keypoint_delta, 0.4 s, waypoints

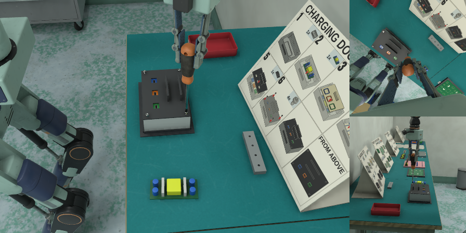R 32 450 594, -1 100 -2, 89 0 -46, 31. Base. Camera 687, 0 74 68, 100 0 0

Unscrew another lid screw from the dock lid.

R497506499530500468476500533 B500500500
